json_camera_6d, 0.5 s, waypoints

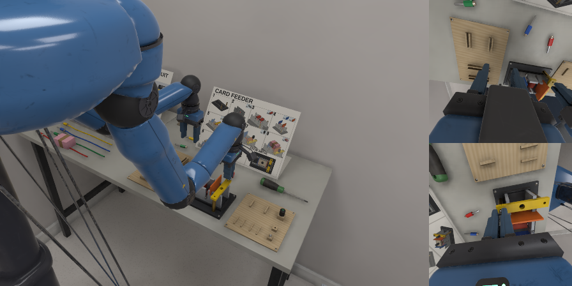R 53 118 1136, -6 82 57, -50 47 -73, 8. L -99 -26 1231, -6 82 57, 86 33 -39, 50. Base. Camera 855, 5 -82 -57
{"right": {"position": [0.053, 0.118, 1.136], "rotation": [0.863, 0.325, -0.386, -0.502, 0.470, -0.726], "gripper": 0.008}, "left": {"position": [-0.099, -0.026, 1.231], "rotation": [0.506, -0.466, 0.726, 0.861, 0.326, -0.390], "gripper": 0.050}, "base": [0.000, 0.000, 0.000]}

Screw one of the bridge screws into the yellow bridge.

{"right": {"position": [0.051, 0.121, 1.139], "rotation": [0.863, 0.325, -0.386, -0.502, 0.469, -0.727], "gripper": 0.000}, "left": {"position": [-0.099, -0.026, 1.231], "rotation": [0.506, -0.465, 0.727, 0.861, 0.327, -0.390], "gripper": 0.050}, "base": [0.000, 0.000, 0.000]}
